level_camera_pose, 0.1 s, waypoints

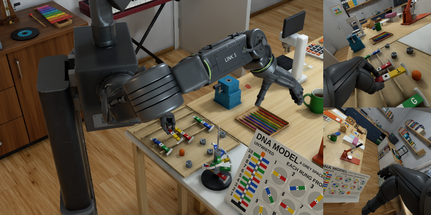R 271 659 937, 0 100 0, 98 0 18, 81, tips 13 -10 103, 18 89 104, 3 89 105, -11 90 102, -24 88 86. L -4 1202 1502, 21 94 -26, -80 1 -60, 3, tips 13 -26 104, 14 -48 105, 5 -36 57, -8 -34 52, -17 -33 47. Base. Camera 1266, -2 58 81, 100 4 0
R568665484500600500598500518081t500500500i500500500m500500500r500500500l500500500 L499801625521594474420501440003t500500500i500500500m500500500r500500500l500500500 B500500500

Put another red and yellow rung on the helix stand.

L503790620518594472416500446000t502488496i502512495r500500499l500500499
